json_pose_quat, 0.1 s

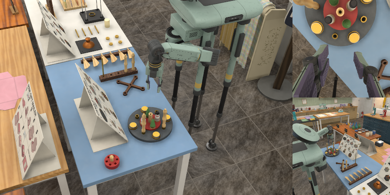R 525 346 220, 0 1 -100, 82 -57 0, 44. Base. Camera 1093 1553 1430, -29 -66 -70, -93 38 2
{"arm": {"position": [0.525, 0.346, 0.220], "rotation": [0.003, -0.886, -0.463, -0.002], "gripper": 0.044}, "base": [0.000, 0.000, 0.000]}

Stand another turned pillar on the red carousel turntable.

{"arm": {"position": [0.528, 0.297, 0.219], "rotation": [-0.002, -0.911, -0.413, 0.002]}}
